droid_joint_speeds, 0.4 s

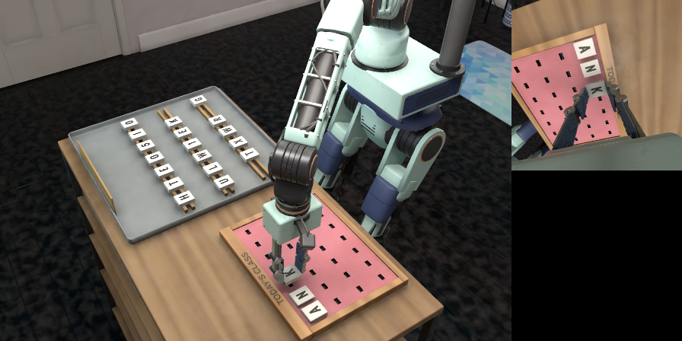R joints -33 60 3 63 -3 57 -54, 557 365 71, 0 0 -100, 100 0 0, 41. Torso joints 405. Base. Camera 976 943 957, -38 -65 -66, -85 52 -1

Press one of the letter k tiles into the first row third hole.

[0.00, 0.02, 0.00, -0.01, 0.00, -0.01, 0.00, 0.78, 0.000, 0.000, 0.000, 0.000]
